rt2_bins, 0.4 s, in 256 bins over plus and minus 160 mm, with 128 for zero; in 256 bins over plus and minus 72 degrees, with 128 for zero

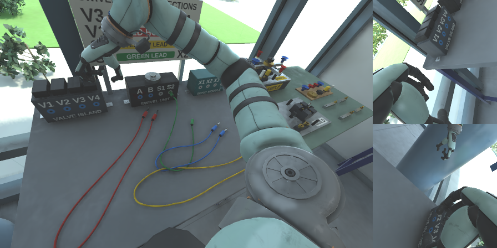R 543 -164 205, 2 -1 -100, 42 91 0, 22, tips 14 15 91, 14 63 92, 5 37 62. L 623 217 130, 0 0 -100, -55 83 0, 22, tips 14 -15 91, 13 -64 92, 6 -37 62. Base. Head -44 39. Camera 175 -60 456, 40 -54 -74, -68 -72 16

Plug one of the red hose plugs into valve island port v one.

0 135 67 62 127 124 91 183 128 128 128 128 128 128 128 128 128 128 128 128 128 128 128 184 128 128 128 128 128 128 128 128 128 128 128 128 128 128
